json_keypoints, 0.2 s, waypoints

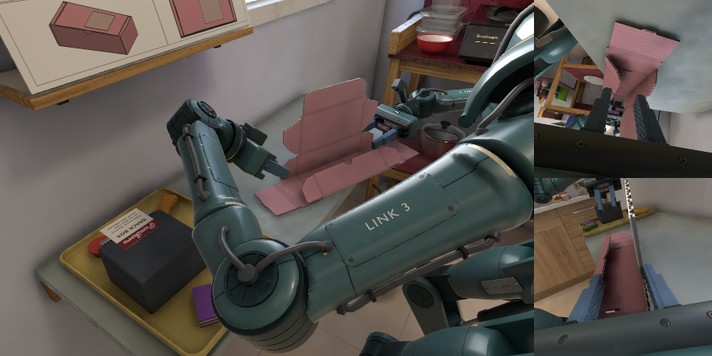R 390 -109 51, 24 96 -17, 97 -24 0, 52. L 434 180 96, -18 -72 -67, 97 -24 0, 30. Base. Camera 68 621 475, 54 -61 -58, -76 -65 -2
{"right": {"points": [361.9, -223.8, 71.5, 355.5, -100.4, 50.9, 425.0, -117.6, 51.1]}, "left": {"points": [455.9, 266.9, 175.9, 459.0, 174.0, 96.0, 410.0, 186.0, 96.0]}, "base": [0.0, 0.0, 0.000]}

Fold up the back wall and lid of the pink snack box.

{"right": {"points": [363.3, -223.3, 71.5, 337.4, -95.3, 50.1, 445.8, -122.0, 50.1]}, "left": {"points": [455.9, 266.9, 175.6, 463.8, 172.7, 95.7, 405.2, 187.2, 95.7]}}
